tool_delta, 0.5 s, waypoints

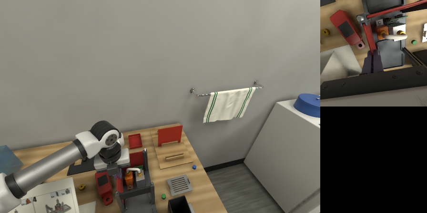R -163 531 301, 0 100 0, 97 0 24, 2. Base. Camera 679, 0 57 82, 100 0 0

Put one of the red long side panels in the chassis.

R500500502500500500526 B500500500
